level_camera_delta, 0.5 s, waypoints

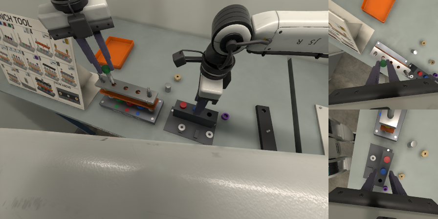R 117 402 230, 0 100 0, 21 0 98, 44. L -182 302 308, 0 100 0, 93 0 37, 24. Base. Head 5 62. Camera 506, 0 88 47, 100 0 0

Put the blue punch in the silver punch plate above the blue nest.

R501523500501500500500 L500513501500500500490 B500500500
